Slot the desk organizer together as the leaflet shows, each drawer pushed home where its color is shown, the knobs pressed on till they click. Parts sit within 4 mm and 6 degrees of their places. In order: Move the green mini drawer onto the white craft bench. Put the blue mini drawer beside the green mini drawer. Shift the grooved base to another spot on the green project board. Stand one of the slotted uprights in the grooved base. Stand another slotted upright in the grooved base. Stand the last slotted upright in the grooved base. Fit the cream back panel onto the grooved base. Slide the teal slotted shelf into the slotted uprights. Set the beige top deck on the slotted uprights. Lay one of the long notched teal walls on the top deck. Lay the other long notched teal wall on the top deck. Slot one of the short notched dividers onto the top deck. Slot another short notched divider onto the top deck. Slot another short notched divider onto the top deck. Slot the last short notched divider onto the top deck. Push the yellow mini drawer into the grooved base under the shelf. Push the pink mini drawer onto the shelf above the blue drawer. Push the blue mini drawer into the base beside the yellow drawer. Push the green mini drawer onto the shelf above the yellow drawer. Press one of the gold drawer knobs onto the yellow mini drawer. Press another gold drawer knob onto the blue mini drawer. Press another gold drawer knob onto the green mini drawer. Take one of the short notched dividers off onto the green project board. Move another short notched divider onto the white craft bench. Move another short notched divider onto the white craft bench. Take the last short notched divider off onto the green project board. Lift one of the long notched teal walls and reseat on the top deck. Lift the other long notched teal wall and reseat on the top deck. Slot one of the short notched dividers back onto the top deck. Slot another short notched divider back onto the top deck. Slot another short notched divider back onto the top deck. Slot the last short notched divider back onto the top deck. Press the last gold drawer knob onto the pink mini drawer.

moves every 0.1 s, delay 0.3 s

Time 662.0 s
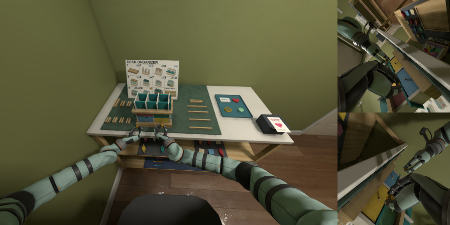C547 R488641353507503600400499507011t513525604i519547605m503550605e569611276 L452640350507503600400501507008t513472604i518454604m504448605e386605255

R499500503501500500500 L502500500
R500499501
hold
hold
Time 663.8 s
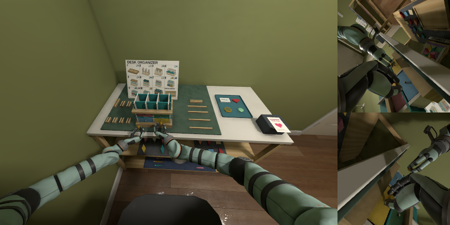C547 R486643358504500600400500504011t514525604i519547605m503550605e564609279 L453642350508500600400500508008t513472604i517453604m502448605e387605257

R500498501
R501498501 Lt500483494
hold
R501499501
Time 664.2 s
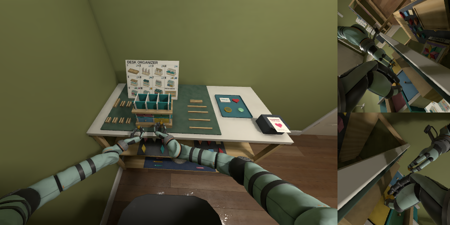C547 R486643359504500600400500504011t514525604i519547605m503550605e564609279 L453642350508500600400500508008t513472604i518454604m504448605e387605257

R501499501
R501498501
R501498502t500514496m501493497
R501499499t501517494i498491496m501492496
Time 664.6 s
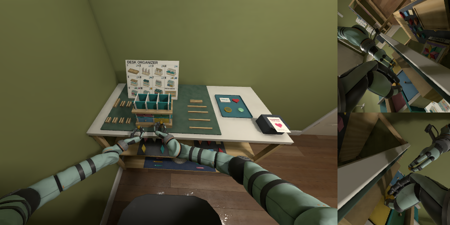C547 R486643360504500600400500504011t514525604i519547605m503550605e563608280 L453642350508500600400500508008t513472604i518454604m504448605e387605257

Rt501518494i498490496
hold
Ri500491496
hold
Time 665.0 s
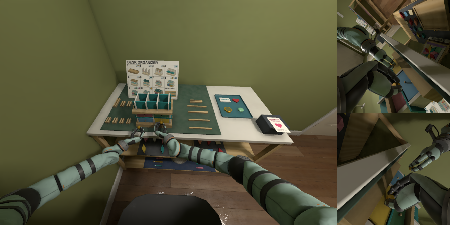C546 R486643360504500600400500504011t514525604i518547605m504550605e563608280 L453642350508499600400500508008t513472604i518454604m504448605e387605258

hold
Rt500516495i499493497m500493497
R501498500t500513496i499495498m500494498
Lm500512494
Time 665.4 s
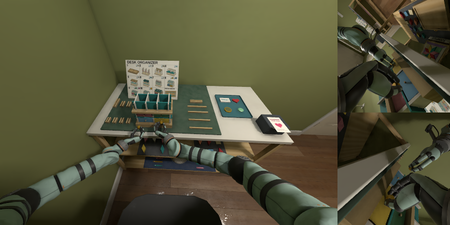C547 R486643360504500600400500504011t513525604i518547604m504550605e563608280 L453642350508500600400500508008t513472604i518454604m504448605e387605257

R501498501
hold
R501499501
hold
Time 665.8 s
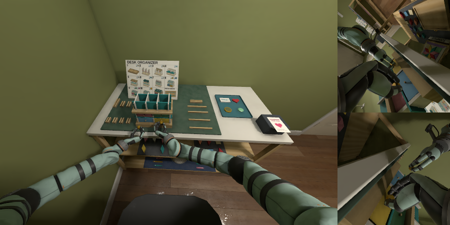C547 R486643360504500600400500504011t513525604i518547605m504550605e563608280 L453642350508500600400500508008t513472604i518454604m503448605e387605257

R500498500
R500498501
hold
R500498501
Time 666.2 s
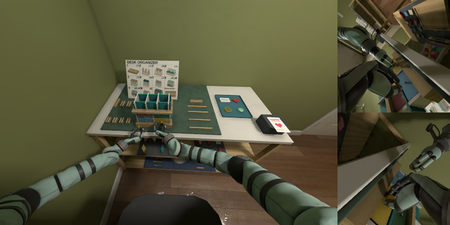C547 R487643361504500600400500504011t513525604i518547605m503550605e563608280 L453642350508500600400500508008t513471604i518454604m502448605e387605257

Rt500515495i499493497m500493496
R500498501t500517494i499492497m500492496
Rt501519493i499490496
R500498501
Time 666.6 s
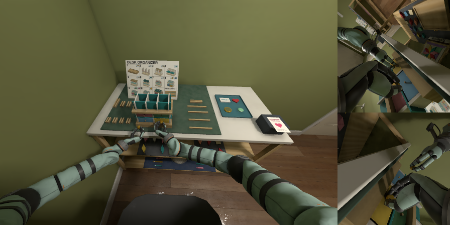C547 R486643361504500600400500504011t513525604i518547605m503550605e563608281 L453642350508500600400500508008t513471604i518454604m502448605e387605257

Lt499484494m502513494
R501498501i499491497
R500498502
R500498502
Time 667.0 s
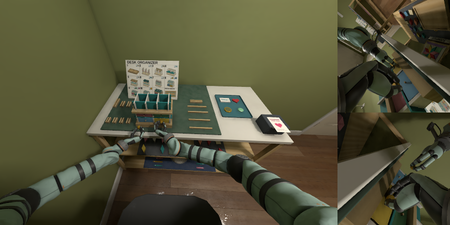C546 R486643362504500600400500504010t513525604i518547604m503550604e562608281 L453642350508500600400500508008t513471604i518454604m502448605e387605257

hold
hold
L504499503
R501498501 L507500506501500500500
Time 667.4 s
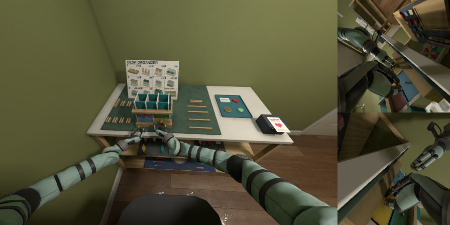C546 R486643362504500600400500504010t513525604i517547605m503550604e562608281 L453642350508499600400500508008t513471604i518454604m503448605e387605258

R501498500 L510500509
L512500512501500500500
R501498499t500519493 L512501512
R501497498 L512500510501500500500
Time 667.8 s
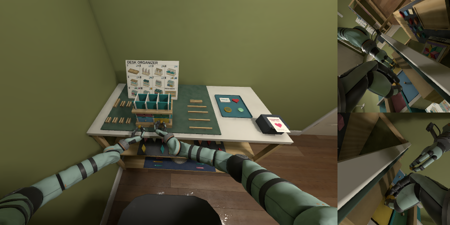C546 R487643362504500600400500504010t513526604i517547605m503550604e562608281 L454643352508499600400500508008t513471604i518454604m503448605e389606259

R501497498t499516495i500493497 L509499507
Rt499513496i500495498m501494497 L506498505501500501500
L504498502t498484493i499503499
R501498498t499513496
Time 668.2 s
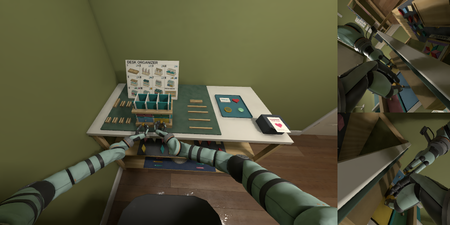C547 R487643361504500600400500504010t513526604i517547605m503550605e563608281 L460643357508497600400500508008t513471604i518454604m503448605e394608263

Rm501493497
hold
hold
L500499501501500500500
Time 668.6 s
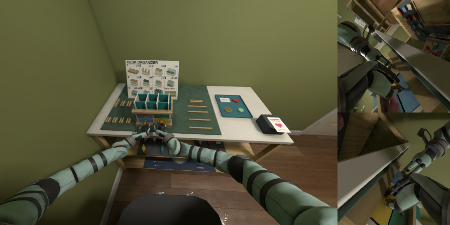C547 R487643361504500600400500504011t513525604i517547605m503550605e563608280 L461643358508497600400499508008t513471604i517454604m503448605e396609264

L499499503502501500500
L500499503502502500500
L500499503501502500500
L500499502501501500500
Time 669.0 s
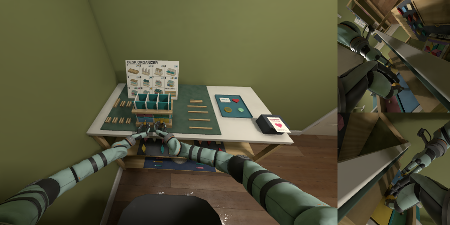C547 R487643361504500600400500504011t513525604i517547605m503550605e563608280 L461644359508496600400499508008t513471603i517454604m503448605e396609265

hold
hold
hold
hold
